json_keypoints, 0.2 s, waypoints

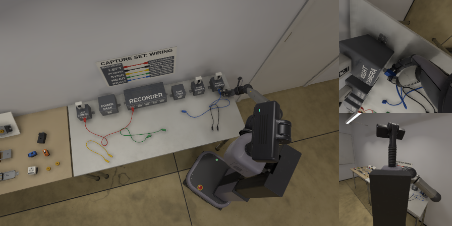R 353 -464 40, 89 46 -9, -7 -5 -100, 8, tips 11 30 104, 20 49 105, 5 50 105, -8 37 47. Base. Camera 251 407 1514, 20 -32 -93, -82 -57 1
{"arm": {"points": [246.3, -519.0, 50.7, 353.6, -463.6, 54.0, 351.6, -465.1, 26.5], "thumb": [11.2, 29.7, 104.1], "index": [20.2, 49.5, 105.0], "middle": [5.1, 50.2, 104.9], "ring": [-8.5, 36.5, 47.0]}, "base": [0.0, 0.0, 0.000]}

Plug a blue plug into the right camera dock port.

{"arm": {"points": [248.8, -521.9, 51.9, 356.0, -467.0, 51.6, 354.6, -468.1, 31.7], "thumb": [15.2, 44.7, 99.1], "index": [18.2, 42.4, 103.0], "middle": [5.1, 43.2, 101.9], "ring": [-8.5, 36.6, 47.0]}, "base": [0.1, -0.1, 0.000]}
